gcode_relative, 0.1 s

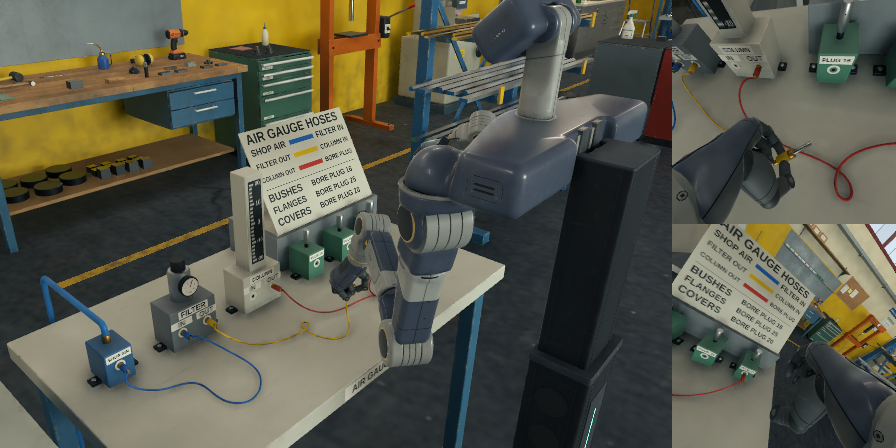R 470 -359 271, 25 -4 -97, 95 -16 25, 13, tips 18 27 106, 17 66 108, 6 44 74, -10 40 66, -22 39 60. L 434 -24 47, -11 -42 -90, -73 -58 36, 0, tips 18 -36 105, 19 -58 107, 7 -44 65, -10 -41 58, -21 -40 53. Base. Camera -368 956 850, 60 -67 -43, -74 -67 1

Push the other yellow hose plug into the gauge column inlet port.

T1 G91 G1 X0.0 Y0.0 Z0.0 A0.0 B0.0 C0.0 S12.7
T2 G91 G1 X10.1 Y20.9 Z1.2 A-3.0 B3.3 C6.3 S0.0
